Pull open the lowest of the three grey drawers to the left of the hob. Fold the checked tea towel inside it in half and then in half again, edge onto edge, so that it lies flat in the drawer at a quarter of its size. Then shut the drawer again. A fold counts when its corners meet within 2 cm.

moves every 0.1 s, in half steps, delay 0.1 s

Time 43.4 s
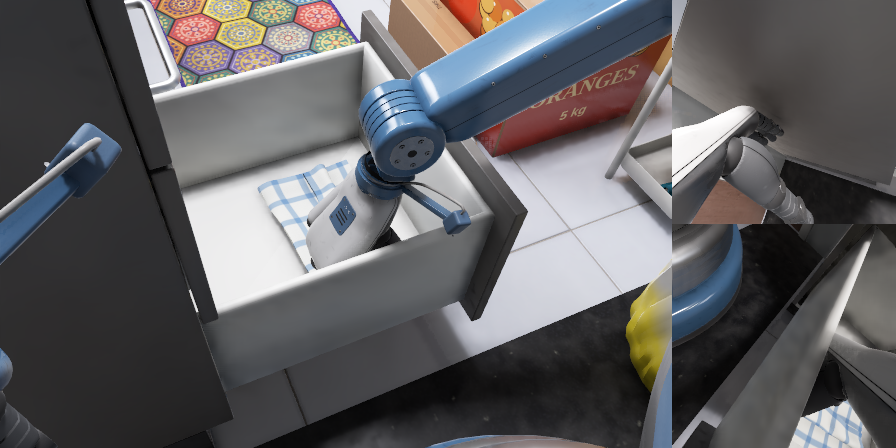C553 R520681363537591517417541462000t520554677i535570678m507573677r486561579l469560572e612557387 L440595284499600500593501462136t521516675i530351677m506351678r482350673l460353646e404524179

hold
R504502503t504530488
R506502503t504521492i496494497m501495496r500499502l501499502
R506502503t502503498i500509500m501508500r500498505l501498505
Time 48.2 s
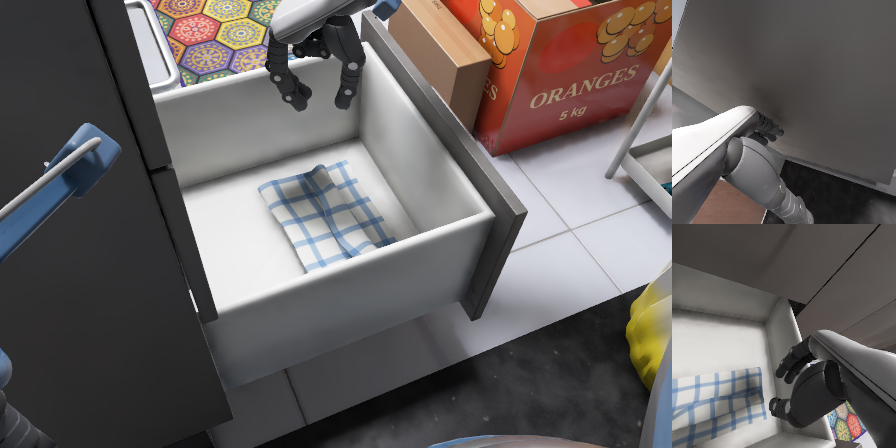C553 R499641413511599497404512524037t521537677i533596678m509596678r486557594l470556585e614519404 L440595284499600500593501462136t521516675i530351677m506351678r482350673l460353646e404524179

hold
R498514492500494496500t500504500i500498500m500498500
R500526482501486493500t500507500i500494500m500495500
R499542471502478490500t500510500i500491500m500492500e491548491
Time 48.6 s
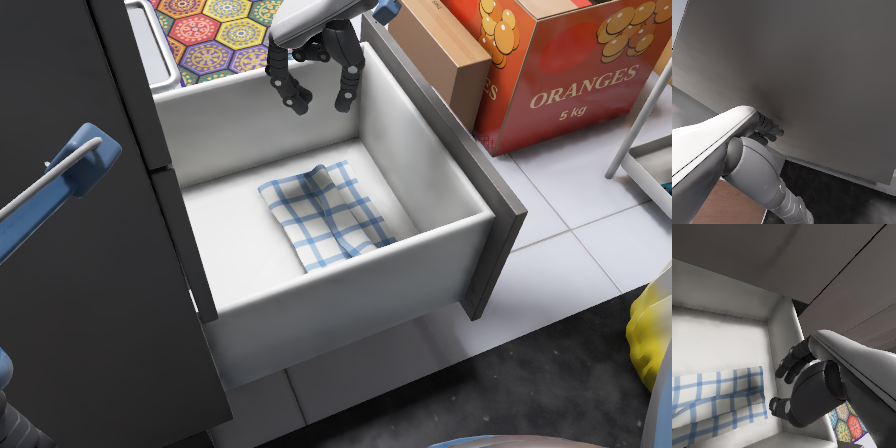C553 R499642412514599497403514521034t521539677i533595678m509595678r486557594l470556585e614520404 L440595284499600500593501462136t521516675i530351677m506351678r482350673l460353646e404524179

R499552460501472488500t500511500i500490500m500490500e487570484
R497562452502466486500t500507500i500490500m500489500
R497560452502464486500t500505500i500494500m500495500
R496562450501466484500t500503500i500495500m500495500
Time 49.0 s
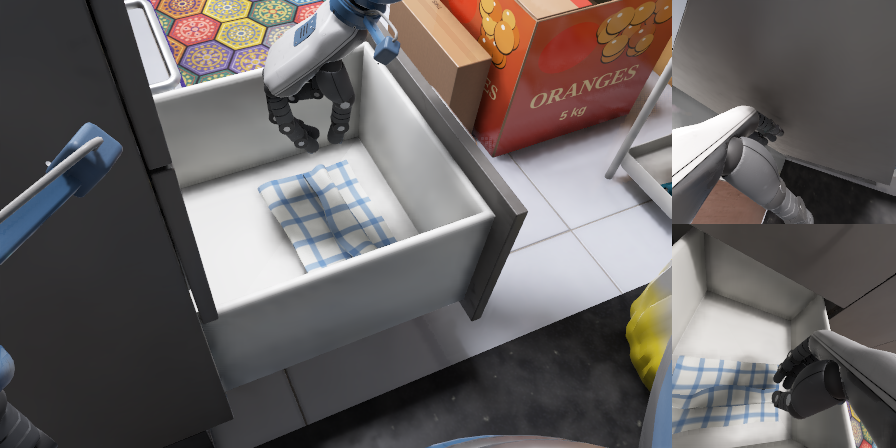C553 R499653404523597503403523500010t521551677i533582679m509582678r486557594l470556585e611533401 L440595284499600500593501462136t521516675i530351677m506351678r482350673l460353646e404524179

R496562450501466484500t500507498i500496499m500497499r500500499l500500499
R498562449501464484500t500501500i500499500m500499500r500500501l501500500
R499562451502464486500m500499500r500500501
R498560454502466486500i500501500
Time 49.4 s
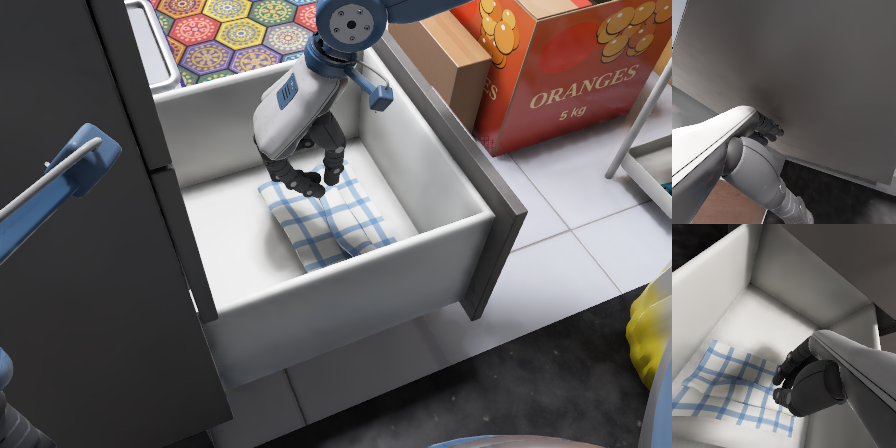C553 R499665393533594511409535476003t521555676i533579678m509580678r486557594l470556585e603547398 L440595284499600500593501462136t521516675i530351677m506351678r482350673l460353646e404524179

R500558457502470486500
R503556471500480491500
R508556485500490496500
R517546502
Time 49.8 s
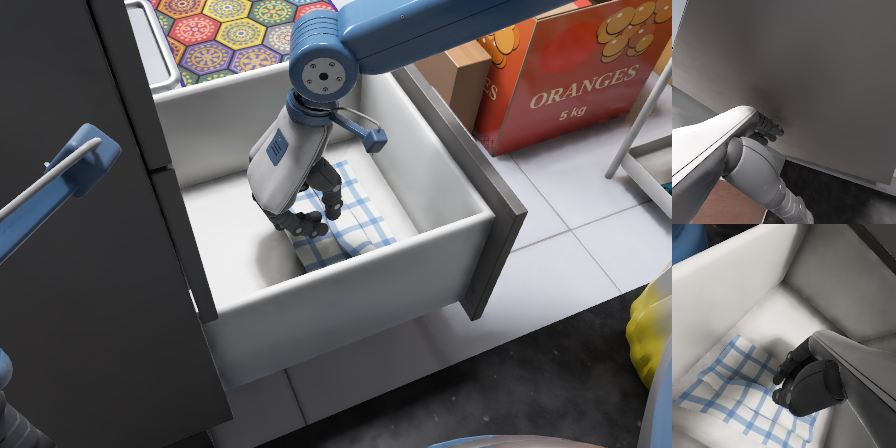C553 R500677386538591519419543460004t521553677i533579678m509579678r486557594l470556585e596558393 L440595284499600500593501462136t521516675i530351677m506351678r482350673l460353646e404524179

R525534509
R533518516
R537508519
R538502521
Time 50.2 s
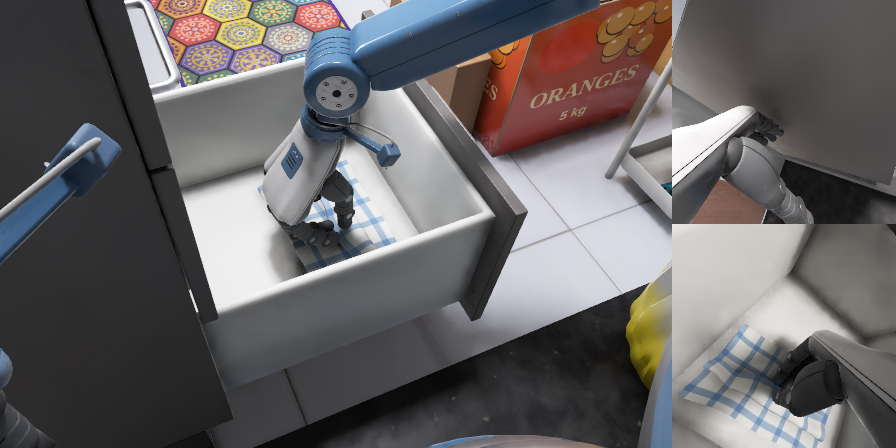C553 R505683388538590519419543460004t521553677i533579678m509579678r486557594l470556585e597560392 L440595284499600500593501462136t521516675i530351677m506351678r482350673l460353646e404524179

R538502521
R540502520
R538502521
R537502519
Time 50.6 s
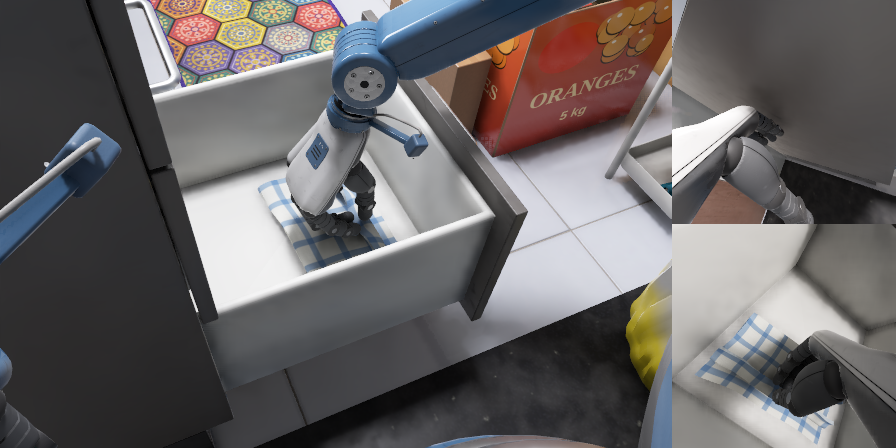C553 R512683392538591519419542460004t521553677i533579678m509579678r486557594l470556585e601554394 L440595284499600500593501462136t521516675i530351677m506351678r482350673l460353646e404524179

R538502521
R540500520500500500500
R537496519
R523472513
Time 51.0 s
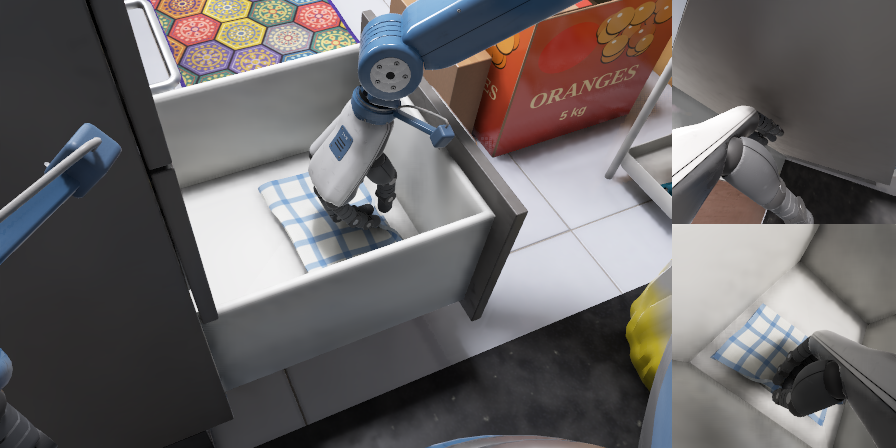C553 R521683397538591519419542460004t521553677i533579678m509579678r486557594l470556585e605548396 L440595284499600500593501462136t521516675i530351677m506351678r482350673l460353646e404524179

R509448509t500499500i500501500m500502500
R490434512499510503500t500496500i500505500m500506500
R478434518497520508500t500492500i500508500m500508500
R467438524498528513500t500490500i500510500m500510500
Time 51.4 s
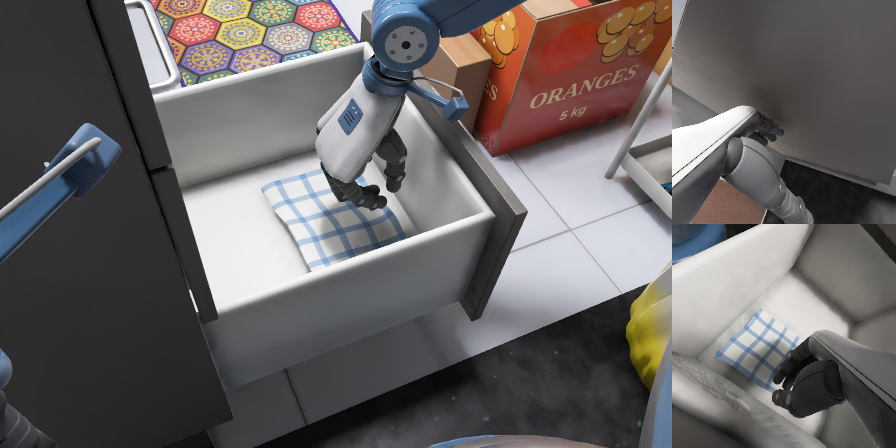C553 R522672399537591517416540463010t521551677i533582678m509583678r486557594l470556585e608538400 L440595284499600500593501462136t521516675i530351677m506351678r482350673l460353646e404524179

R460442528497534515500t500489500i500511500m500510500
R457446529497536515500t500491499i500509500m500509500
R458446531497536515500
R459446530498534517500t500498500
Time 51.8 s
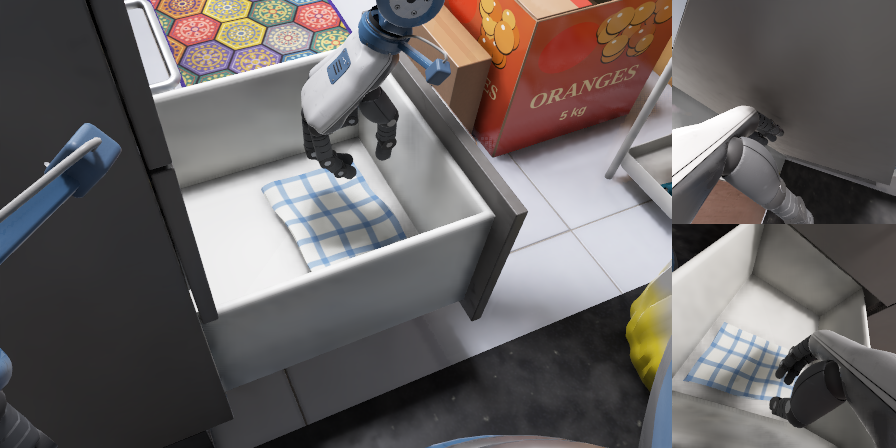C553 R513660404530595508406530484036t521538676i533595678m509595678r486557594l470556585e609527404 L440595284499600500593501462136t521516675i530351677m506351678r482350673l460353646e404524179

R459444530499534516500
R459446530499534516500
R460448528498534517500e505462506
R466456525498530514500e506472503
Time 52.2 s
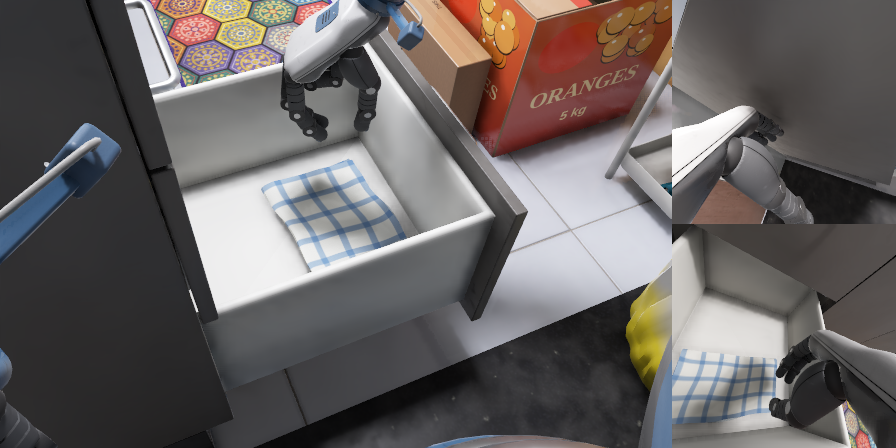C553 R504648410519598500402519509038t521537677i533596678m509596678r486557594l470556585e609517407 L440595284499600500593501462136t521516675i530351677m506351678r482350673l460353646e404524179

R474466518498524510500
R482478514499514507500
R493490508500508504500
R497498504
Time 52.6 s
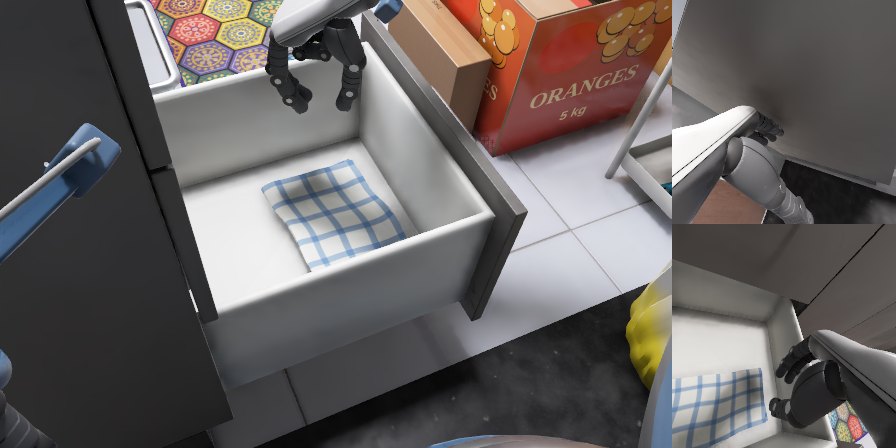C553 R499641413512599497403512523038t521537677i533596678m509596678r486557594l470556585e609512407 L440595284499600500593501462136t521516675i530351677m506351678r482350673l460353646e404524179

hold
hold
hold
R502510499500506500500t500496500i500503500m500503500
